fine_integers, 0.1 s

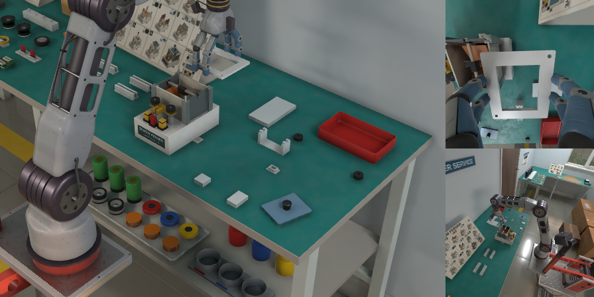R 869 -1 179, 0 -1 -100, 100 -3 0, 106, tips 19 -62 148, 18 59 147, -18 60 147, -18 -62 147. Base. Camera -389 -1053 1100, 62 51 -59, 64 -76 2
86947,-69,17940,22490,21880,-78,10583,1856,-6247,14782,1842,5936,14717,-1842,5956,14731,-1842,-6214,14714,0,0,0

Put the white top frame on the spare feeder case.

84184,1061,18335,22485,21948,-24,9088,1856,-3888,14966,1842,2281,14672,-1842,2378,14725,-1842,-2113,14614,1,7,4
